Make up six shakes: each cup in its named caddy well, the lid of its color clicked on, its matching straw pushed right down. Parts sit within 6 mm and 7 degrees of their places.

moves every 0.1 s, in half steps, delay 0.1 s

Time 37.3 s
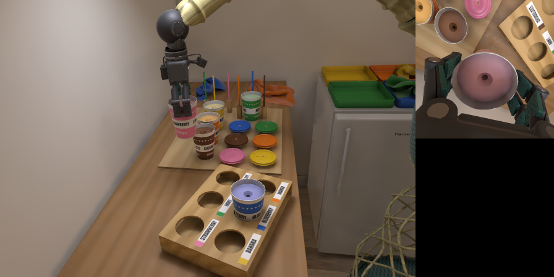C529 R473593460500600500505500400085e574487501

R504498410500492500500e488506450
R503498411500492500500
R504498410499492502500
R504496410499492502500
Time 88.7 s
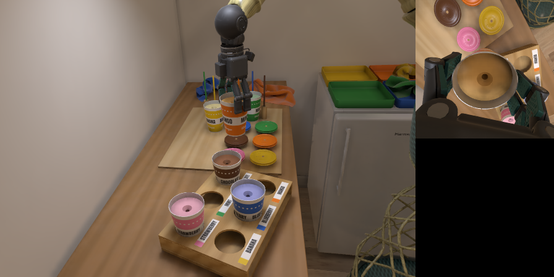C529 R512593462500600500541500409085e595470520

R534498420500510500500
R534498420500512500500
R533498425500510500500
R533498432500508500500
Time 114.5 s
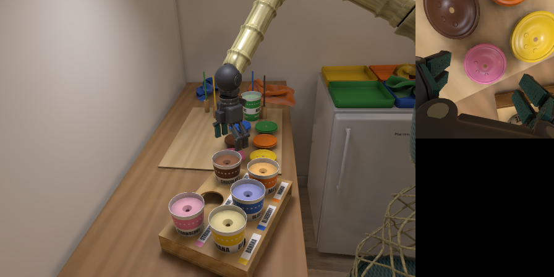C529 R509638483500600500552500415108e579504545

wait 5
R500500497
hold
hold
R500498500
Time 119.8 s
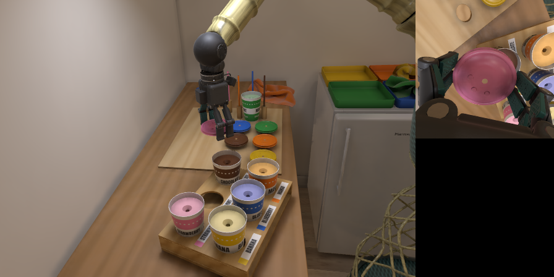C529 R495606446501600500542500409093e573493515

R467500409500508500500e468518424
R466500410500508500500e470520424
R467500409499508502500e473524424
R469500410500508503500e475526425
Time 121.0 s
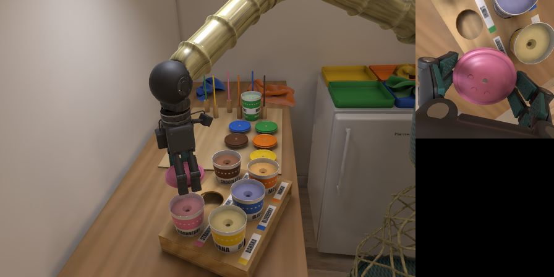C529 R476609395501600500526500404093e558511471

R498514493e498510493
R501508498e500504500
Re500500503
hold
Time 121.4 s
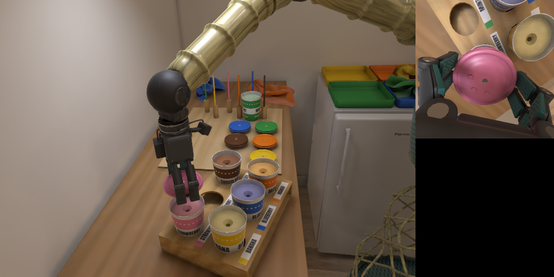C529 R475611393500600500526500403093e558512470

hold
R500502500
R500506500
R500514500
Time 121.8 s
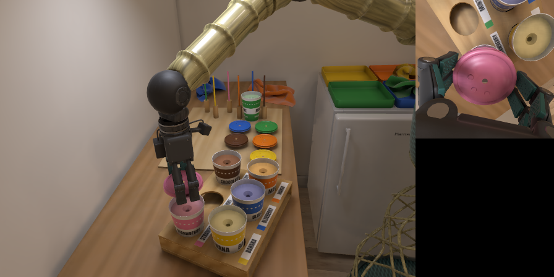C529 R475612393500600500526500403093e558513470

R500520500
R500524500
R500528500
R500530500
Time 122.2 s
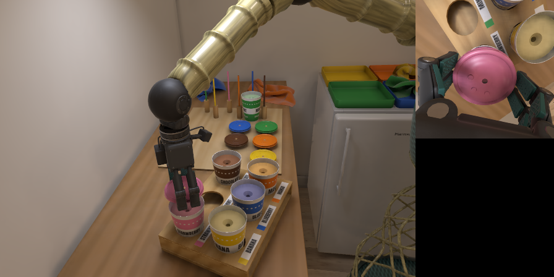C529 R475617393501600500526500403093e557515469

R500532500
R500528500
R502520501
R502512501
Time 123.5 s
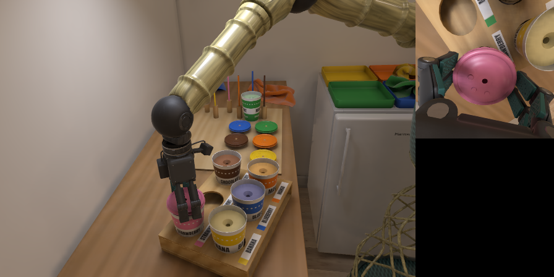C529 R475625393500600500526500403093e555519469

R503506500
R503506500
R500506500
R500506500
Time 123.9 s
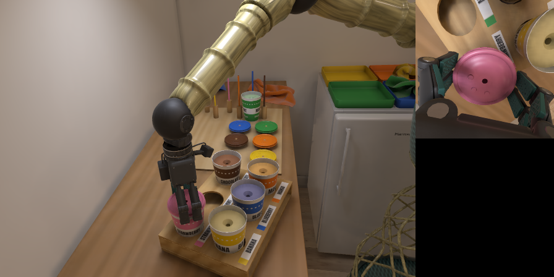C529 R475627393500600500526500403093e555520468

R500506500
R500506500
R500506500
R500506500
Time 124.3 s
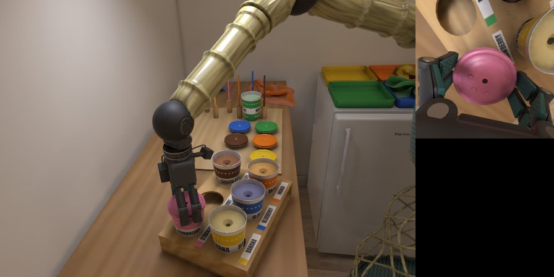C529 R475628393500600500526500403093e555521468

R500506500
R500500500
hold
hold
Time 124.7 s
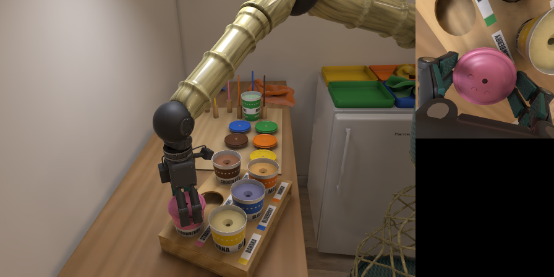C529 R475628393501600500526499403093e555521468

hold
hold
hold
R500500500
R500502500
R500504500
R500506500
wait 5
R500502500502500501500
R500500500
R500498500
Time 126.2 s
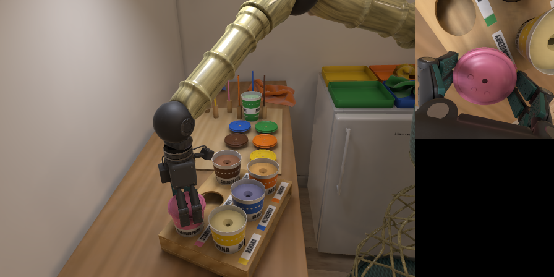C529 R475628393500600500526500403093e555521468

R500494500
hold
hold
hold
hold
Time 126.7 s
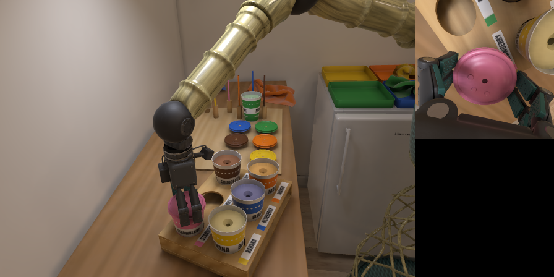C529 R475628393500600500526500403093e555520468

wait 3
R500500500
R500502500
hold
R500500500500500500514
R500500500500500500513
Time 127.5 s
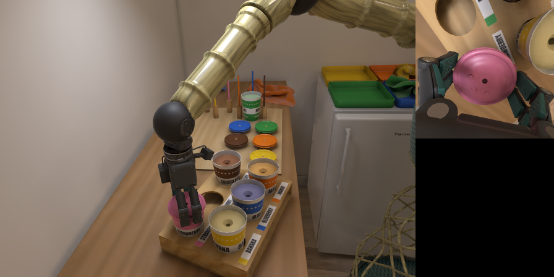C529 R475628393500600500526500403096e555520468

hold
hold
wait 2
R500494500
R500486500
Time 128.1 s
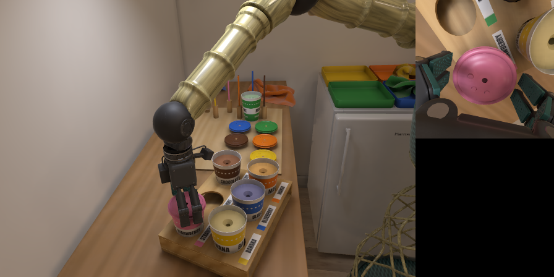C529 R475628393500600500526500403106e555520468

R502472501
R503462502
R510454513
R521452529500498500500
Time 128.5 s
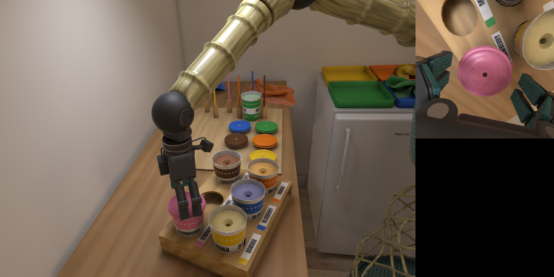C529 R476620394500600500526500403106e557515469

R534460551500494500500e517448559
R547474567500492500500e521448574
R554488574498492499500e523450578
R558496578500492497505e526454578
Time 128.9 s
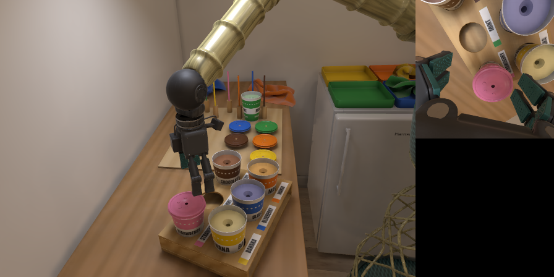C529 R485614407499600500530500405106e562503484

R559498581501492498500e527458576
R557500580501492498500e529462573
R557500580501492498497e530466572
R557498580501492498500
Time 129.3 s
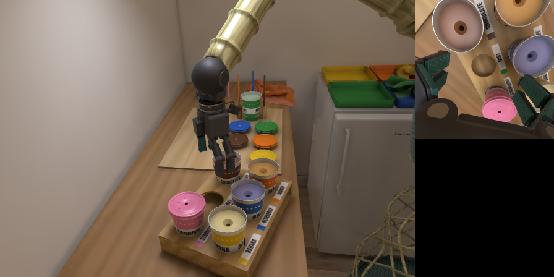C529 R498614425499600500536500407110e568494500

R557498580500492497500
R559500581500492497500e536472574
R557500583501492498500e538476572
R556502581501492498500e542478570
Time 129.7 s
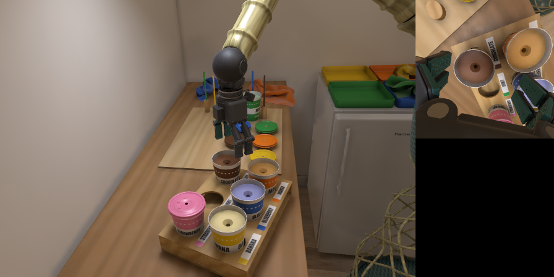C529 R511614443499600500542500409108e577487516

R558500578501492498500e543480569
R558500578501492498500e546480568
R557500580500494500500e547482567
R557502580501492498500e548486568
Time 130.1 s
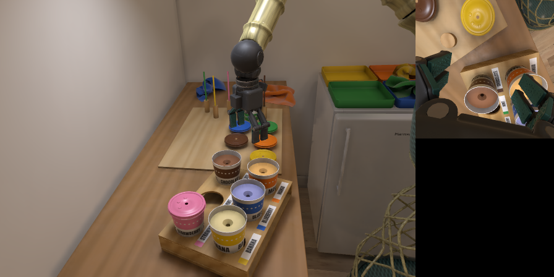C529 R522614458499600500547500412108e584484527

R556506579501492498500e548492565
R552516573501492498500e542498560
R538540555e515510537
R523564533501498498500e486520512
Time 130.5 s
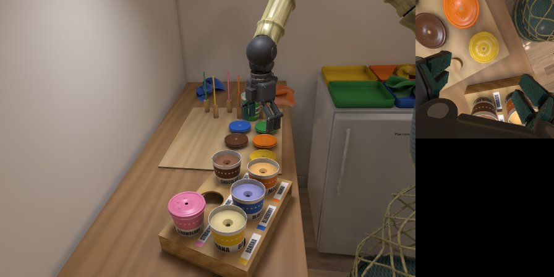C529 R534619475499600500552500415108e595482543

R510574513e469528494
R502568504
R502554501
R500542500
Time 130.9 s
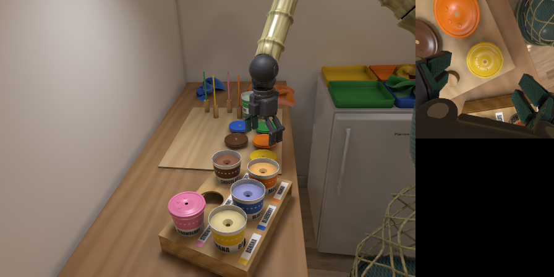C529 R536633477500600500552500415108e588488541

R498530499
R500518500
R500508500
hold
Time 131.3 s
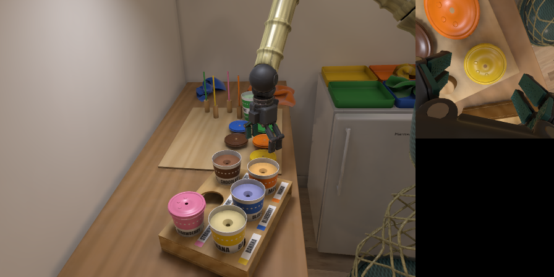C529 R536638477500600500552500415108e586490539

hold
R501502498
R501508498
R501514498e492512501
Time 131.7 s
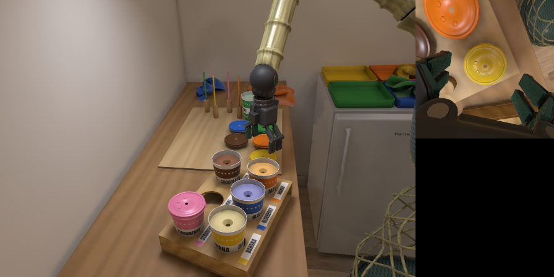C529 R536639477500600500552500415108e585490539

R500520500
R500530500
R501536498
R501538498
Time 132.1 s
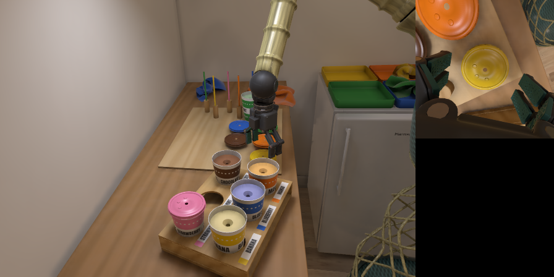C529 R536645477500600500552500415108e581494537

R501536498
R501532498e483518492
R500526500
R500516500
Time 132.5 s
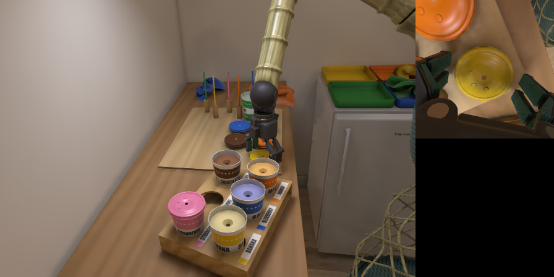C529 R536652477500600500552500415108e578498535

R500508500
R500504500
hold
hold
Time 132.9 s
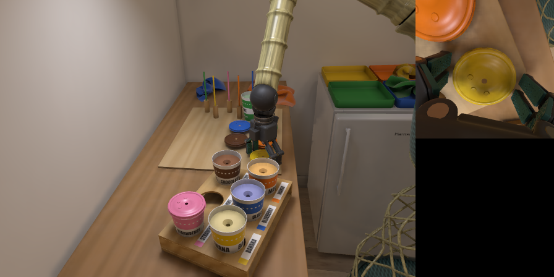C529 R536654477500600500552500415108e577498534

hold
R501498498500500500478
hold
hold
hold
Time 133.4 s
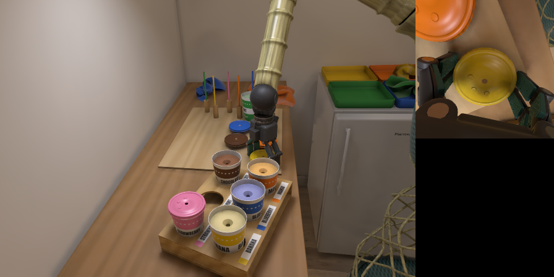C529 R536653477500600500552500415093e577498534

hold
hold
R498502499500500500490
hold
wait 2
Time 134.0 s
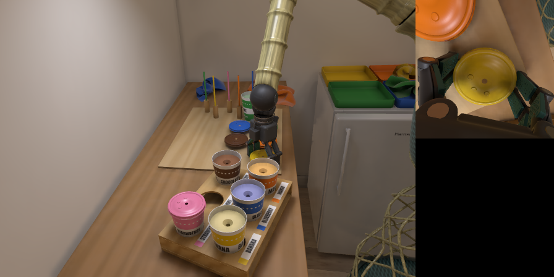C529 R536653477500600500552500415093e577498534

hold
R500494500
R500486500
R500472500
R501460498
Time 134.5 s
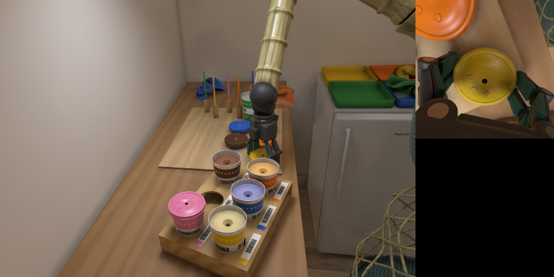C529 R536650477500600500552500415093e579496535

R501446498e528474522
R501436498e536472528
R500422500e545464527
R501412498e550460526
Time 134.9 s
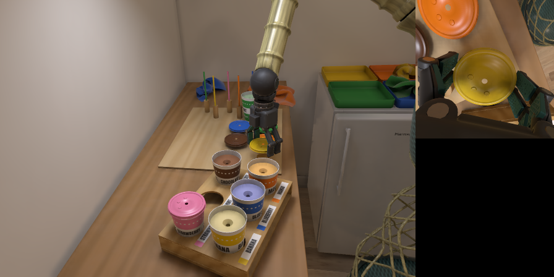C529 R536636477500600500552500415093e587489540

R499404494e550458524
R494404488e546462516
R488410473e534466501
R483420457500504500500e518472483
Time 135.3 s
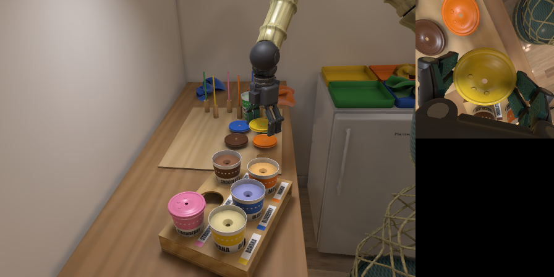C529 R535616474500600500552500415093e596481543

R476442436500506500500e492478461
R471466420500506500500e473488441
R466486410500508500500e460498428
R464496406498508499500e456504426
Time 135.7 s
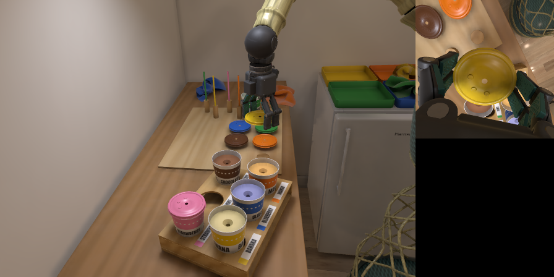C529 R529607458500600501548501412093e592478531

R464498406498508499500e455508424
R466500407499508502500e456510426
R466500407499508502500e462512425
R465500405499508502500e463514423
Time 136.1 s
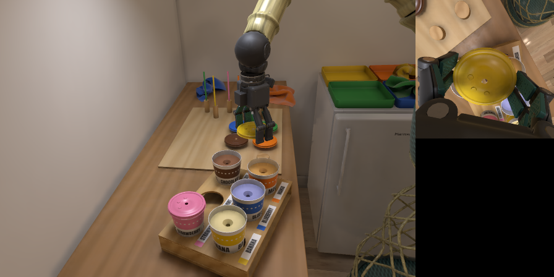C529 R521607438500600500542500409093e583480514

R467500406499508502500e465516425
R466500407499508502500e469518423
R466500407499508502500e470522424
R464500406499508502500e472524422
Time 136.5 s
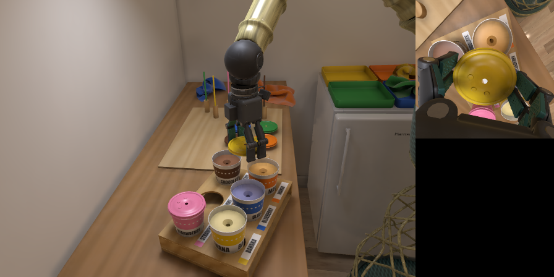C529 R513607417500600500536500407093e575484497

R464500406499508502500e474524422
R466502407500508500500e476528423
R469502410500508500500e478530424
R468502414499508502500e482530428
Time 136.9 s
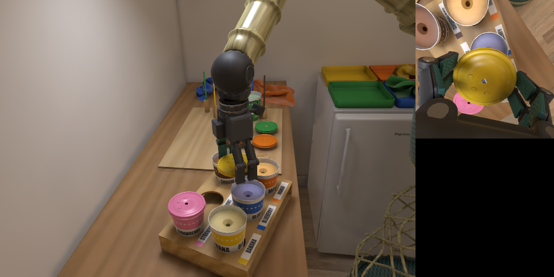C529 R506607397501600500530500405093e569490479

R472504422499506502500e485530435
R476506433499504502500e489528443
R482512451500504503500e490526457
R487518465499504502500e492524468
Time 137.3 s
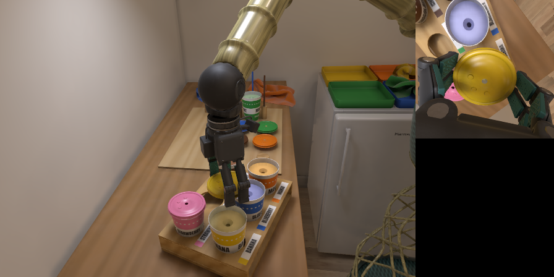C529 R501608383501600500527500404093e567495469

R493518479499502502500e495516481
R498514493
R501508498
hold
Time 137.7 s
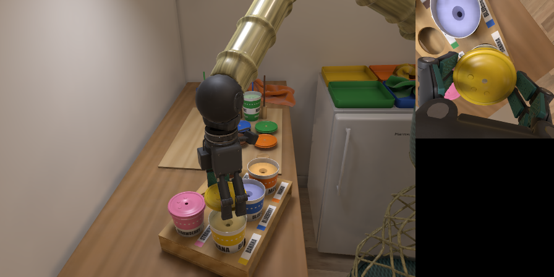C529 R499612379500600500525500403093e565499464

hold
R500502500
R500506500
R500514500
R501520498
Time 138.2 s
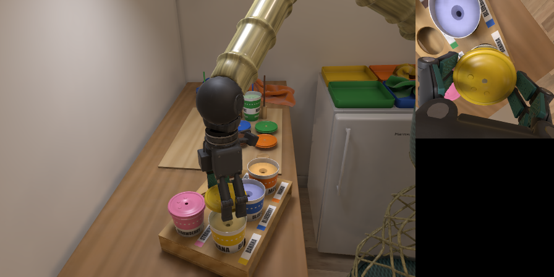C529 R499613379500600500526500403093e565500464

R501526498
R502532501
R502534501
R501532498
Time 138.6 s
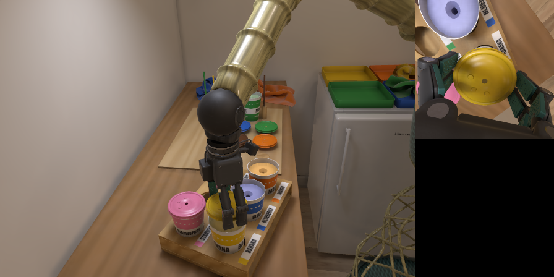C529 R499620379500600500525500403093e564503462

R501528498e488522503
R501522498e484524511
R500514500e487520513
R500508500e490516513
